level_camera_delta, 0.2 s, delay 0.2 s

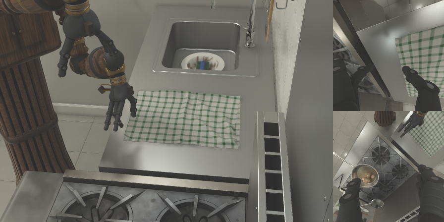R -237 642 985, 0 100 0, 80 0 60, 126, tips 0 -75 145, 23 74 147, 0 74 147, -23 74 147. L -195 1083 1259, 13 95 -27, 49 17 85, 65, tips 0 41 145, 23 -100 131, 0 -41 147, -23 -102 129. Camera 1225, -3 64 77, 100 4 0

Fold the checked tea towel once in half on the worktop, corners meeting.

R500500500 L509437488484499489505t500503500i500497497m500498500r500501500
